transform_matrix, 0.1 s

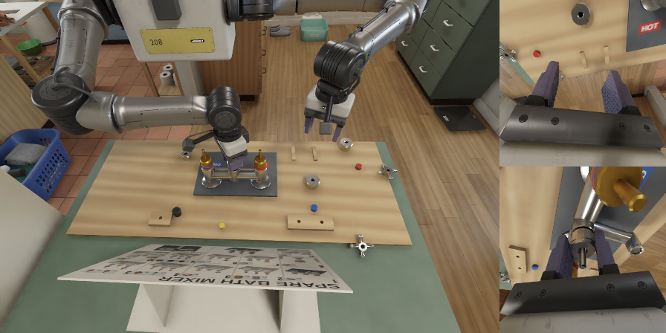R 386 165 971, 0 0 -100, -87 -49 0, 32. L 352 398 1049, 0 0 -100, -43 -90 0, 60. Base. Camera 816 253 1485, -62 -6 -78, -4 100 -5
right matrix: 0.494 -0.870 0.000 0.386 -0.870 -0.494 -0.001 0.165 0.001 0.000 -1.000 0.971; gripper: 0.032
left matrix: 0.905 -0.426 -0.001 0.352 -0.426 -0.905 0.004 0.398 -0.002 -0.003 -1.000 1.049; gripper: 0.060
base: 0.000 0.000 0.000

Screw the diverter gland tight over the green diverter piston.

right matrix: 0.081 -0.997 0.000 0.386 -0.997 -0.081 -0.002 0.167 0.002 0.000 -1.000 0.971; gripper: 0.028
left matrix: 0.905 -0.426 -0.001 0.352 -0.426 -0.905 0.004 0.399 -0.003 -0.004 -1.000 1.049
